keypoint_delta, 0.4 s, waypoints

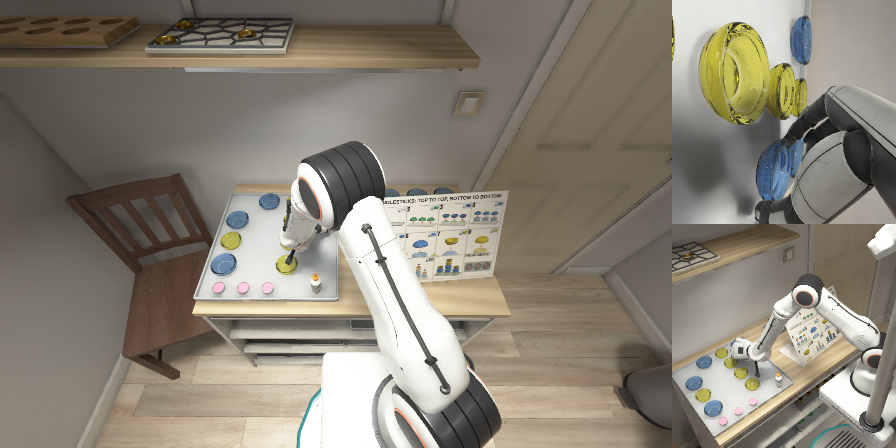R -65 795 676, 55 68 48, -66 0 76, 53, tips 21 14 176, 21 117 178, 9 61 96, -14 57 86, -29 57 77. Base. Head 0 50. Camera 828, 0 77 64, 100 0 0

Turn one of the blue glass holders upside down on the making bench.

R500496500491499511510499489t500512500i501487499m500501495r500501495l500501496 B500500500
